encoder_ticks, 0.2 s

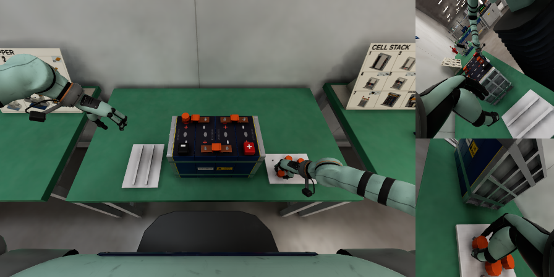R joints 17 69 -59 101 58 -21 8, 350 -304 29, 0 0 -100, 76 64 0, 15, tips 13 18 104, 13 56 105, 6 36 62. L joints 55 85 -61 104 145 -71 -51, 404 294 282, 0 0 -100, -1 100 0, 38, tips 13 -14 104, 18 -65 105, 3 -65 105. Torso joints 327. Base. Head 0 54. Camera 89 0 704, 54 0 -84, 0 -100 0
2240,2829,1380,3203,2712,1811,2140,15,13,18,104,13,56,105,6,36,62,2673,3012,1350,3232,3698,1239,1471,38,13,-14,104,18,-65,105,3,-65,105,327,0,0,2048,2047,2667

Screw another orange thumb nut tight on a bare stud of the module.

2240,2829,1380,3203,2712,1811,2140,0,14,33,101,15,42,101,6,36,59,2673,3012,1350,3232,3698,1239,1472,38,13,-14,104,18,-65,105,3,-64,105,327,0,0,2048,2047,2667
